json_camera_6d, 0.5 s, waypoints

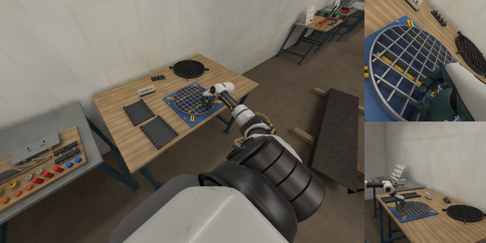R 173 -129 899, -1 59 81, -63 -63 45, 14, tips 15 33 124, 24 62 125, 7 61 125, -10 40 66, -21 39 59. Base. Head -38 52. Camera 699, 0 -61 -79
{"arm": {"position": [0.173, -0.129, 0.899], "rotation": [-0.773, 0.507, -0.381, -0.634, -0.627, 0.453], "gripper": 0.014, "thumb": [0.015, 0.033, 0.124], "index": [0.024, 0.062, 0.125], "middle": [0.007, 0.061, 0.125], "ring": [-0.010, 0.040, 0.066], "little": [-0.021, 0.039, 0.059]}, "base": [0.000, 0.000, 0.000], "head": [-0.664, 0.908]}

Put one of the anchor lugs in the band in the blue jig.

{"arm": {"position": [0.174, -0.149, 0.872], "rotation": [-0.773, 0.506, -0.383, -0.635, -0.626, 0.454], "gripper": 0.013, "thumb": [0.015, 0.033, 0.124], "index": [0.024, 0.060, 0.125], "middle": [0.006, 0.061, 0.125], "ring": [-0.010, 0.040, 0.065], "little": [-0.021, 0.039, 0.059]}, "base": [0.000, 0.000, 0.000], "head": [-0.664, 0.908]}
